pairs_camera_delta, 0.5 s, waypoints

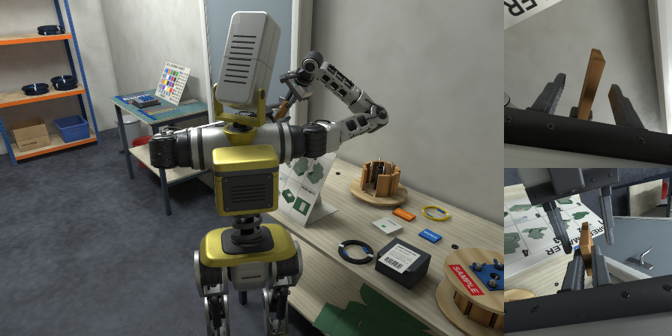R 139 -252 1378, -33 53 78, -51 -80 32, 11. L 121 -223 1419, 79 -30 54, -52 -79 32, 62. Base. Camera 1620, -2 -89 -46

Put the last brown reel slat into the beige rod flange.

R: position x=+164 y=+5 z=+55 rotation rx=-1.8 ry=-11.0 rz=-22.5 grip=-11 | L: position x=+0 y=+0 z=+0 rotation rx=+0.0 ry=+0.0 rz=-0.1 | base forward=+0 left=+0 turn_left=+0.0
